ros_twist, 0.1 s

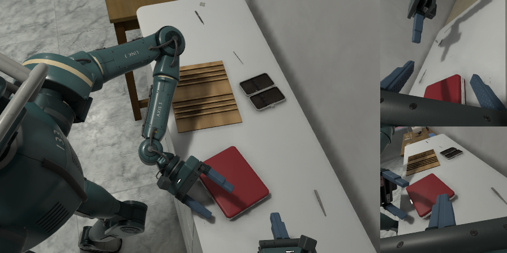R 581 46 927, -19 89 -40, 98 21 1, 0. L 445 90 872, 89 -40 -24, -39 -35 -85, 104. Base. Camera 422 -244 1747, -8 52 -85, 99 16 1

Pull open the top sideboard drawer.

right_twist: {linear: {x: 0.000, y: 0.000, z: 0.000}, angular: {x: 0.00, y: 0.00, z: 0.00}}
right_gripper: {position: 0.000}
left_twist: {linear: {x: -0.065, y: -0.024, z: 0.062}, angular: {x: 0.00, y: 0.00, z: 0.00}}
left_gripper: {position: 0.104}
cmd_vel: {linear: {x: 0.000, y: 0.000}, angular: {z: 0.00}}
